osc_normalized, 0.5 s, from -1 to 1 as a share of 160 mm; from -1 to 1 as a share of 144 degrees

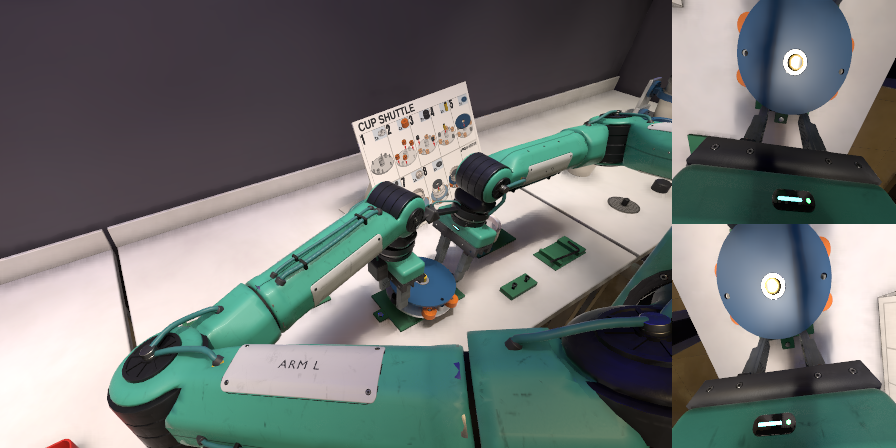R 439 26 914, -2 14 -99, 100 4 -2, 45. L 434 169 918, -1 -10 -99, -100 -4 2, 44. Base. Camera 80 485 1471, 68 -36 -64, -47 -88 0

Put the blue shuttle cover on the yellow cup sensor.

[0.000, 0.001, -0.038, 0.000, 0.000, 0.000, 0.20, 0.000, 0.001, -0.043, 0.000, 0.000, 0.000, 0.20, 0.000, 0.000, 0.000]
